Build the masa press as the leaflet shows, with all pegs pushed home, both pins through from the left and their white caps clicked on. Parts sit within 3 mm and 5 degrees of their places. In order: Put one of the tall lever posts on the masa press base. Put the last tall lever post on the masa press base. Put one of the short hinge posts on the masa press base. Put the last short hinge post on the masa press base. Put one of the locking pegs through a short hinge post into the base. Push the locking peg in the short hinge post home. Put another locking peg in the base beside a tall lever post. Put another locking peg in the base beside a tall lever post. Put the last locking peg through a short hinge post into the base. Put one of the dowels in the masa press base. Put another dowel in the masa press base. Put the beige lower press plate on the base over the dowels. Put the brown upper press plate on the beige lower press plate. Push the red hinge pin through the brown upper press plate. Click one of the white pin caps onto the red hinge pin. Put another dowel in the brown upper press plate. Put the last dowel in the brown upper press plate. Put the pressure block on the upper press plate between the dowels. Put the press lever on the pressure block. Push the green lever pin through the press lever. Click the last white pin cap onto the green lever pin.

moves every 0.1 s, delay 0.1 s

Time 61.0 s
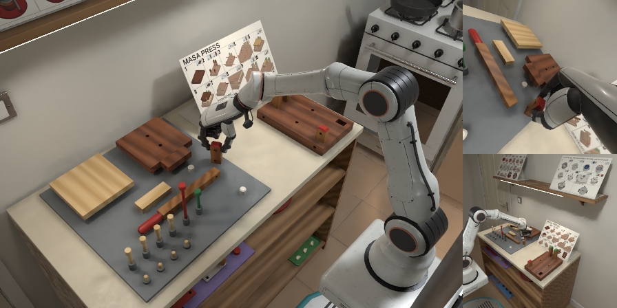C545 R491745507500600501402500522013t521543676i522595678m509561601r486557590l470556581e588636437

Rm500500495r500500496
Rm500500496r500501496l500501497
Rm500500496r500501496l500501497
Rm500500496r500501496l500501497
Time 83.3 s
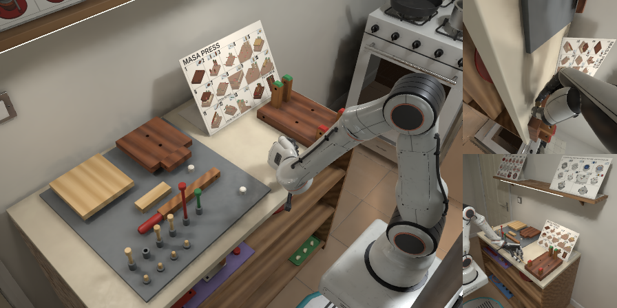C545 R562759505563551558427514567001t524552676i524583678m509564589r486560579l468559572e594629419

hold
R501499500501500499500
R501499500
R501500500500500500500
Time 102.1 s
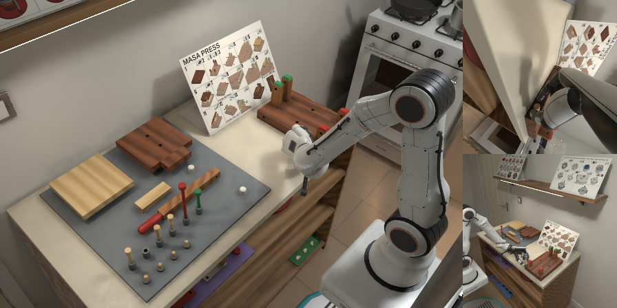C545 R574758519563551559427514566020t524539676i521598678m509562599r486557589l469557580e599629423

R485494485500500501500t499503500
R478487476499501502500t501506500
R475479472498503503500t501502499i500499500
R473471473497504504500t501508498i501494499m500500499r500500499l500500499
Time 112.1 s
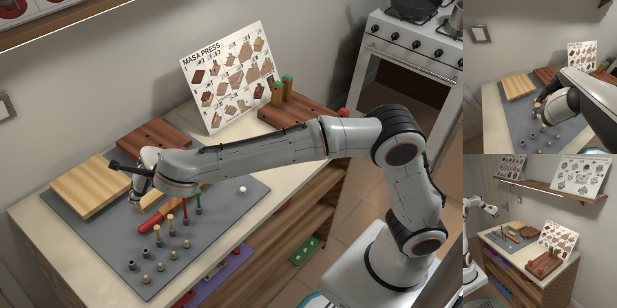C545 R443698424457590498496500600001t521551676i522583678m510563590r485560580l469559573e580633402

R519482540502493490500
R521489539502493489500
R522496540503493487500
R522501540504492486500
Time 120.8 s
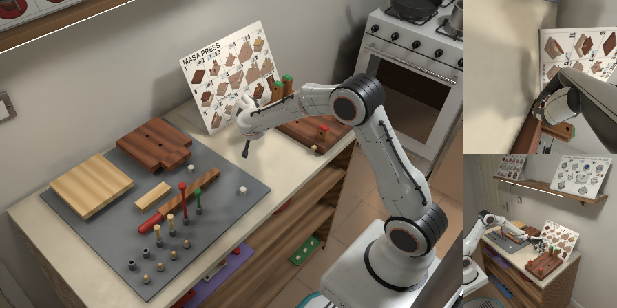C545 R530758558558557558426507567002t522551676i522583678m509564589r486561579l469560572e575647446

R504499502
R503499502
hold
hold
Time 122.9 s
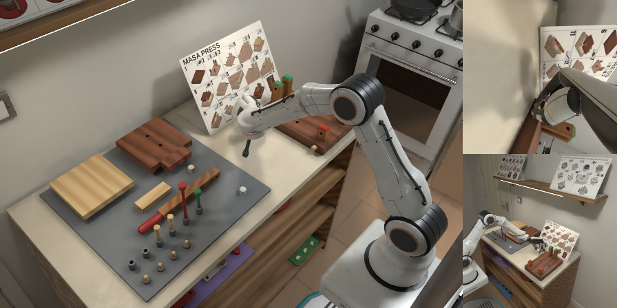C545 R530758559558557558426507567002t521550676i522583678m509562603r486557592l470556583e575648447

Rm500500495r500500496l501501496
Rm500500495r500501496
Rm500500496r500501496l500501497
Rm500500496r500501496l500500497
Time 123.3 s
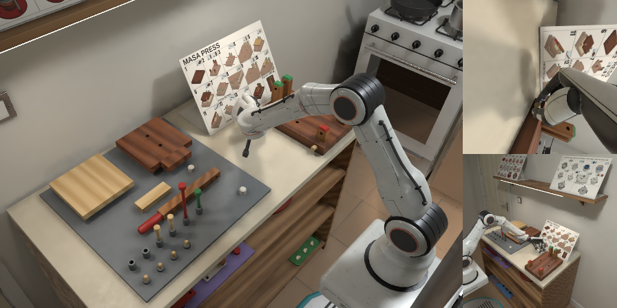C545 R530758559558557558426507567001t521551676i523583678m509562597r486558586l471557578e575648447

Rm500500496r500501496l500500497
Rm500500496r500501496l500501497
R501499501m500501496l500501497
R502499501r499502498l500501498
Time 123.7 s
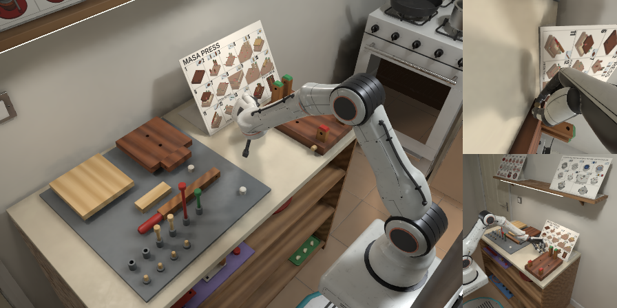C545 R530758559558557558426507567001t521550676i523583678m509562592r486559582l470558574e575648447

R502500502m500502498r499502498
R502500502
R503500502
R503499503
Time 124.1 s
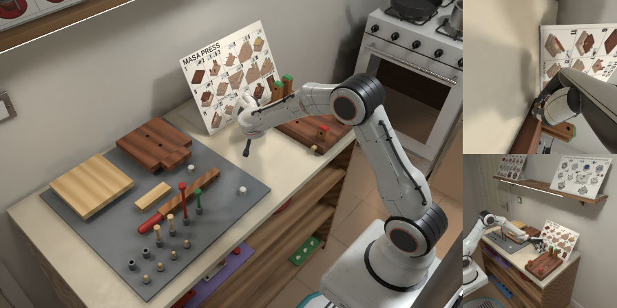C545 R530758559558557558426507567002t521550676i523583677m509564589r485560580l469559573e575648447

R503499503
R504500503
hold
hold
R502500501t501512496i501489496
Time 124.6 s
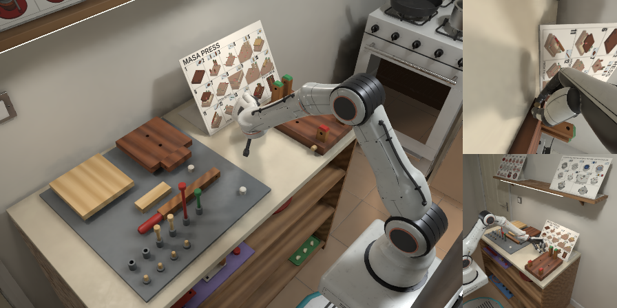C545 R530758559558557558426507567002t522550676i523583677m509564589r485560580l469559573e575648447

R501500500t500499500i500499500
Ri500501500
R501499499t500499500i500502500
R498499495t500499500i500502500
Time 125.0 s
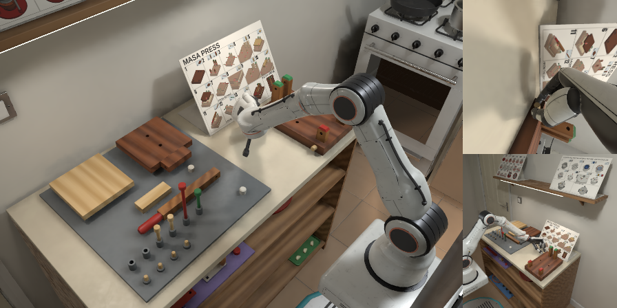C545 R530758559558557558426507567005t522548676i523585678m509564589r485560580l469559573e575648447

R494499492t500498500i500502500
R490499488t499493500i499506500m500497504r500500504l500499502
R489499488m500499505r500498505l501497508
R493499491m499499510r501496506l500499506
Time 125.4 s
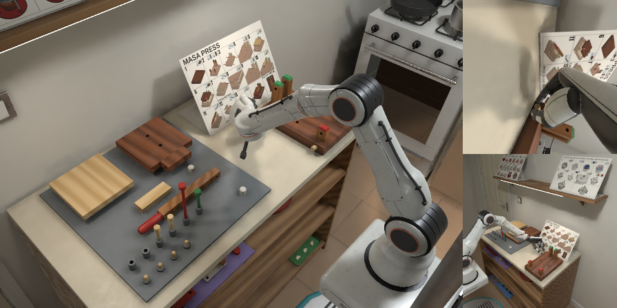C545 R526758555558557558426506567013t521542676i522590678m510562593r486559583l469557576e574648445

Rm499501507r500498507l500499503
Rm500500504r500499506l500500502
Rm500500503r500501505l501500502
Rt500502500i500498500m500499506r500500504l501499505
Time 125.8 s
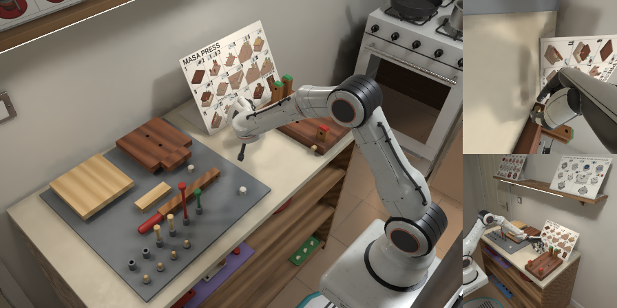C545 R526758554558557558426507567015t521541676i522592678m509562600r486557591l469557580e573648445

R500499500t500504500i500496500
R500499501i500496500
R501500501t500503500i500495500
R503500502t500503500i500495500
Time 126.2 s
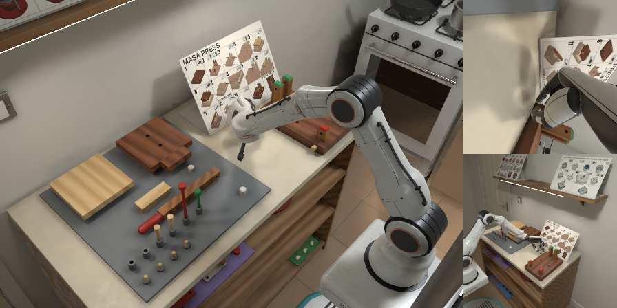C545 R525758555558557558426507567009t521545676i522588678m509562605r486557594l470556584e573648445

R504499503i500495500
R505499503t500503500i501495500
R505499502t500503500i501495500
R504499502t500503500i501495500
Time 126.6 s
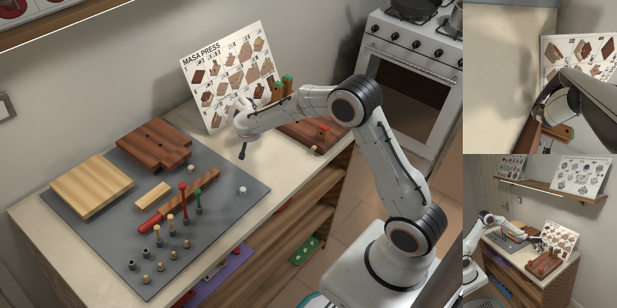C545 R527758556558557558426507567002t522548676i523581678m509562605r486557594l470556584e574648446

R503499502t500503500i500495500
R503499503t500503500i500495500
R503499502t499503500i500495500
R503499502t499504500
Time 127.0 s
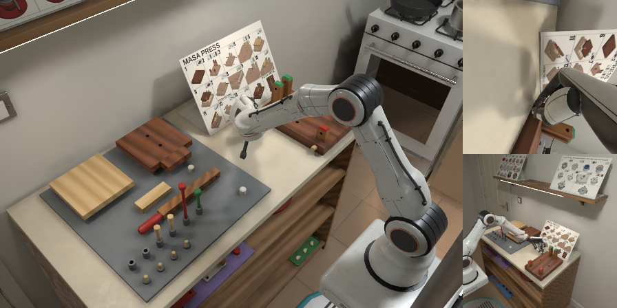C545 R528758557558557558426507567000t522552676i523576679m509562605r486557594l470556584e574648446

hold
R501499501t500504501
Rt500505500
Rt500506500
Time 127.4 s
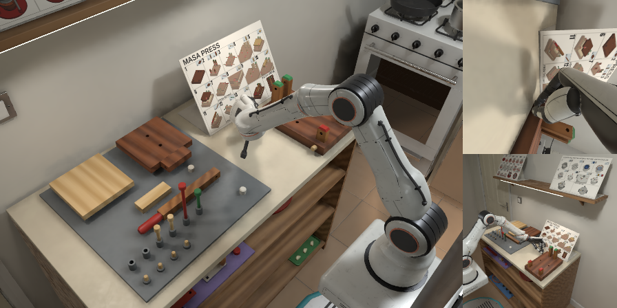C545 R528758557558557558426507567000t521554678i523574679m509562605r486557594l470556584e574648446

Rt500506498i501495499
R502499501t501512496i502488496m500500496r500501497l501500497
Rt501513496r500500496
Rt500506498i500499499m500500495r500500496l501501496
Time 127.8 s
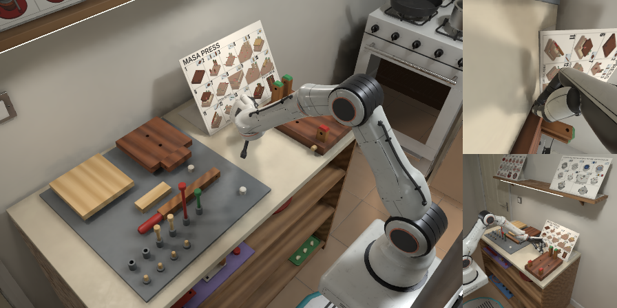C545 R528758558558557558426507567000t522555677i524571678m509562602r486557591l470556582e574648446

R503499501m500500498r500501498l500501498
R504499502t500505498i500501500m500500501r500501500l500500501
Rt499508498i500498499r500500502
Rt500511497i501495498m500500501r500500501l500500501
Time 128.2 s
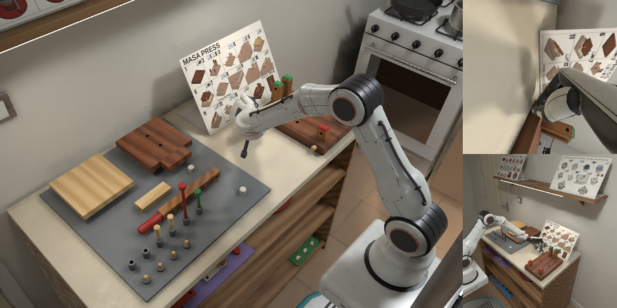C545 R528758558558557558426507567000t522554677i524571678m509562602r486558591l470556582e575648446

Rm500500498r500500498l500500498
Rt499508498i500498499
Rm500500499r500500499l501500500
R502500501m500500501
R497499496t499502498i499509502m500500502r500500502l500500502
R492496490t499492499i498515502m500500504r500500503l500500503
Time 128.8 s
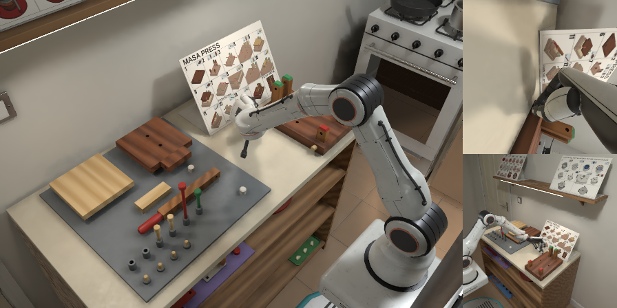C545 R528758557558557558426507567000t522554678i524571678m509562600r486558589l470556581e574648446

R488487482t499484500i497522501m500500505
R487476476t500485500i498518499r500500503l500500502
R488466474l500499502
R491460475
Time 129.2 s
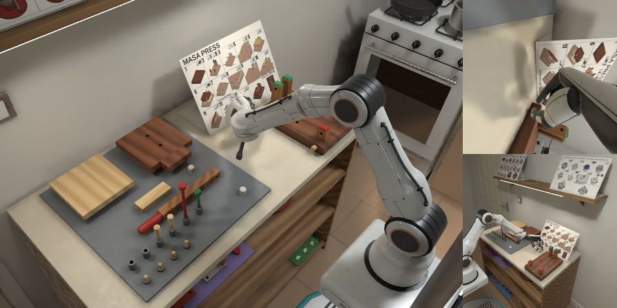C545 R523751549558557559426506567015t521540677i522592678m509562606r486558593l470556584e576643439

R491459474499499499500
R490461471500498500500
R489467466500496500500
R487470461500493500500
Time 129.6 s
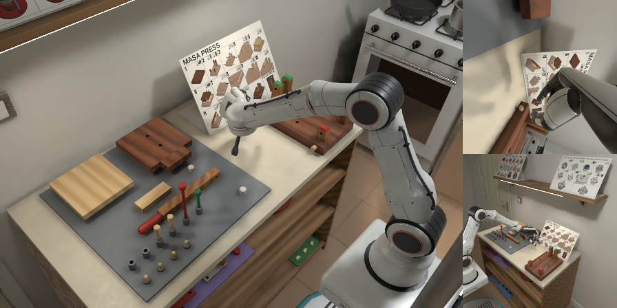C545 R518734537556557561424505565018t522539676i521594678m509562606r486558594l470555585e583636429

R487474459500492500500
R488475459501491501500
R488475458501490501500
R487475457501490501500
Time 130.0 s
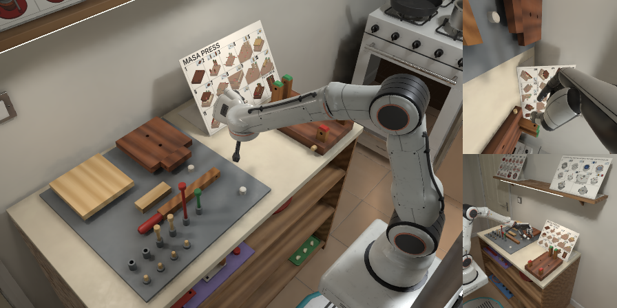C545 R512723520546556569416504554018t522539676i521594678m509562606r486558594l470555585e592630418

R487476457500491501500
R488476457500491500500
R487474456500490501500
R486476458500490501500
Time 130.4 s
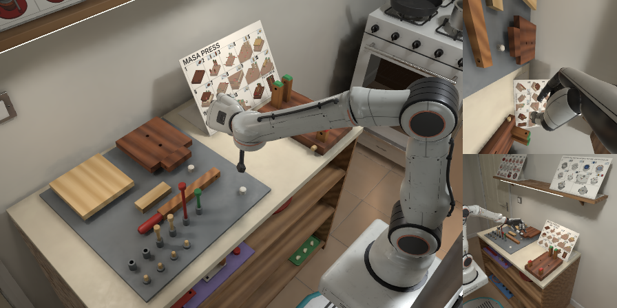C545 R505712502534555576408502540018t522539676i521594678m509562606r486558594l470555585e603626410

R485479458500490501500
R484484458500491500500
R481490457500491500500
R479495456500490500500
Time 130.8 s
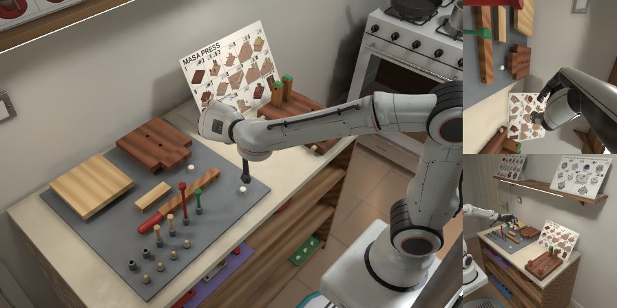C545 R497704484522554581403500526018t522539676i521594678m509562606r486558594l470555585e610625406

R478498457500490500500
R476497456500490500500
R475497456500490500500
R476498457500490500500
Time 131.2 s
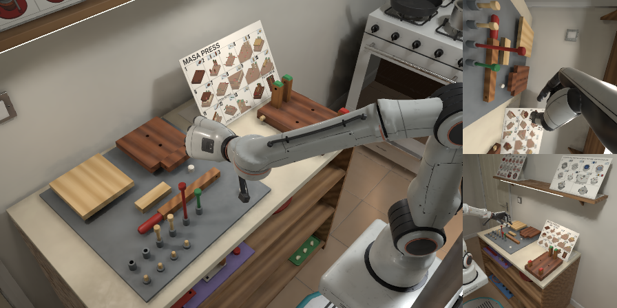C545 R487703465510553584401500512018t522539676i521594678m509562606r486558594l470555585e609625405

R476498458500490500500
R476497459500490500500
R474497458500490500500
R473500459500490500500
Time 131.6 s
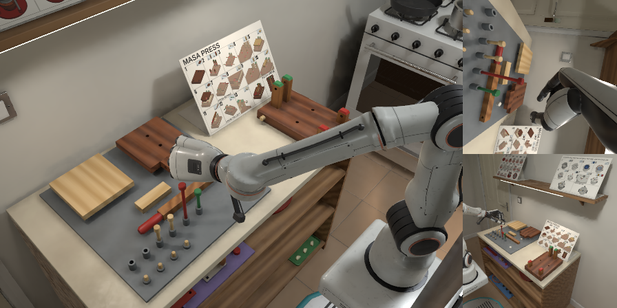C545 R475702447497552585400500497018t522539676i521594678m509562606r486558594l470555585e605626404

R473508463500492500500
R472514464500493500500
R471520466500494501500
R473523469499495501500
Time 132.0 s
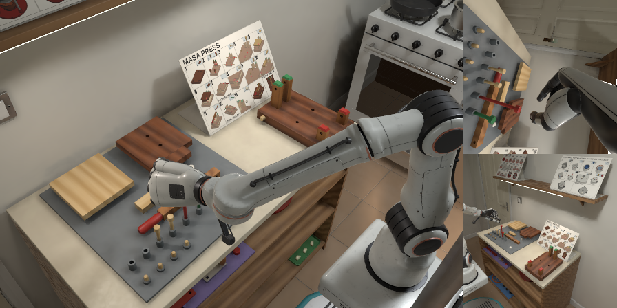C545 R462706430489552585401501486018t522539676i521594678m509562606r486558594l470555585e594628400

R478530474
R484534482500497501500
R491539491
R497541498
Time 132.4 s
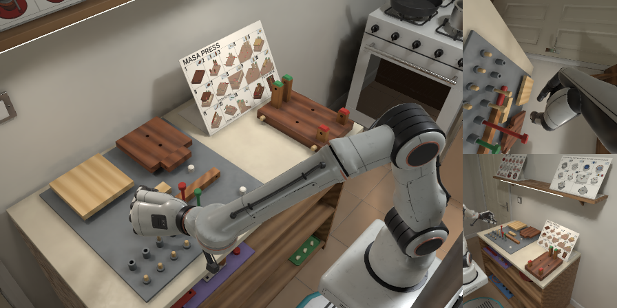C545 R453719420485552584402500482018t522539676i521594678m509562606r486558594l470555585e582633396

R499533501
R500523501
R501510500
hold
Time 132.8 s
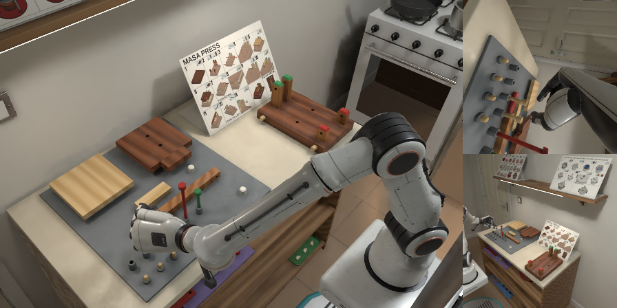C545 R452732420484552584402500482018t522539676i521594678m509562606r486558594l470555585e577635395

hold
R501499501
hold
hold
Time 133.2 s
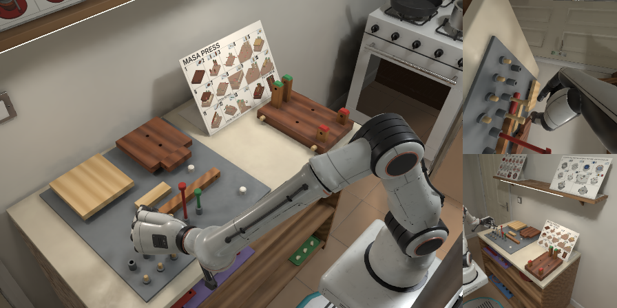C545 R452732420484552584402500481018t522539676i521594678m509562606r486558594l470555585e577635395

R501499502
hold
R501499501
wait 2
R501501501
R501503501
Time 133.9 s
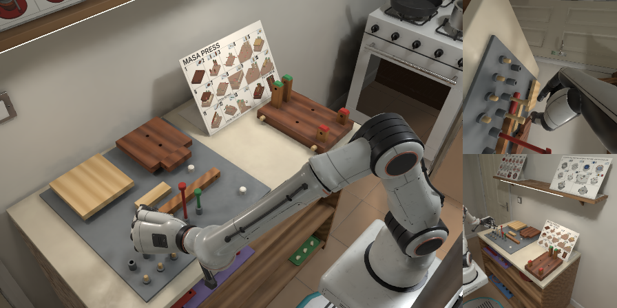C545 R452732420484552584402500481018t522539676i521594678m509562606r486558594l470555585e577635395

R501505501
R501507500
R501509501
R501510501500499499500
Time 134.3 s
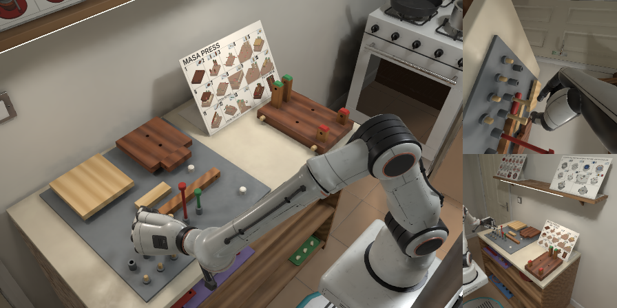C545 R452735420484552584402500482018t522539676i521594678m509562606r486558594l470555585e575636395

R501509501
R501507500
R501506500
R502504500
